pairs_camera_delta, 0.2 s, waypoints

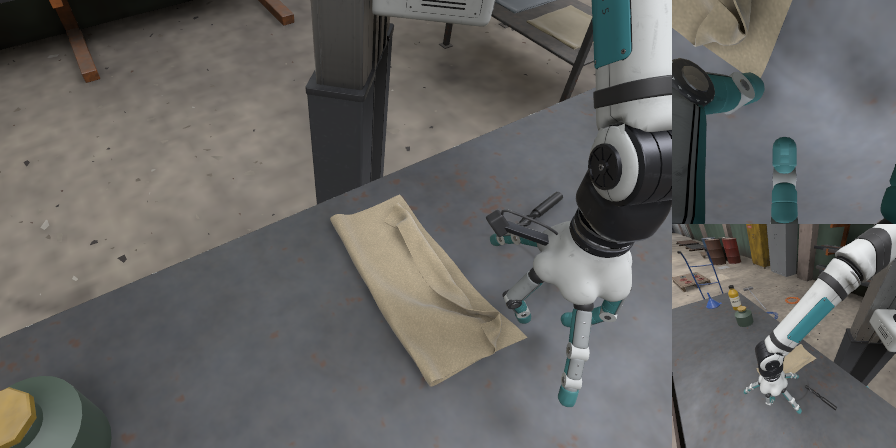R 274 110 602, 2 65 76, 99 -11 6, 99, tips 0 -35 147, 111 -36 130, 69 95 130, -11 17 146, -111 -36 130. Camera 587, -3 -64 -76

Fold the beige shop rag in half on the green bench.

position x=-18 y=-11 z=-8 rotation rx=+0.8 ry=+15.8 rz=+18.0 grip=+1 thumb thumb_x=+0 thumb_y=+0 thumb_z=+0 index index_x=+0 index_y=-1 index_z=+0 middle middle_x=+0 middle_y=+0 middle_z=+0 ring ring_x=+0 ring_y=+0 ring_z=+0 little little_x=+0 little_y=-1 little_z=+0
